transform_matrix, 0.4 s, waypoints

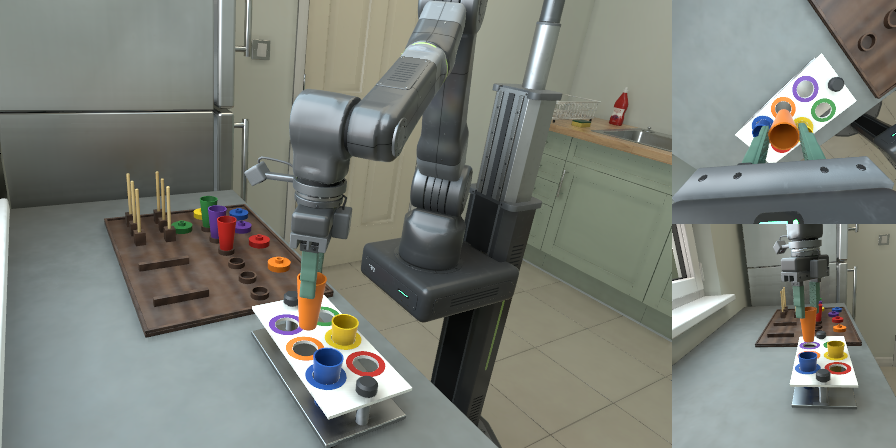R 530 264 174, 0 0 -100, -62 -78 0, 40. Base. Camera 836 800 523, -49 -78 -39, -86 50 9
matrix: 0.784 -0.621 0.000 0.530 -0.621 -0.784 -0.003 0.264 0.001 0.002 -1.000 0.174; gripper: 0.040
base: 0.000 0.000 0.000

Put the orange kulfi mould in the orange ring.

matrix: 0.784 -0.621 0.000 0.531 -0.621 -0.784 -0.001 0.265 0.001 0.001 -1.000 0.118; gripper: 0.030
